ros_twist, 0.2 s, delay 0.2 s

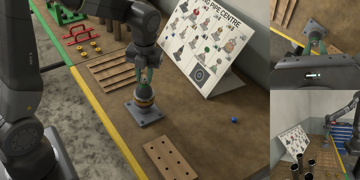R 482 29 162, 0 0 -100, 65 -76 0, 27. Base. Camera 114 -599 809, 34 64 -69, 87 -48 -2

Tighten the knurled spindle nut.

twist: {linear: {x: -0.001, y: -0.002, z: 0.000}, angular: {x: 0.00, y: 0.00, z: -1.50}}
gripper: {position: 0.022}
cmd_vel: {linear: {x: 0.000, y: 0.000}, angular: {z: 0.00}}
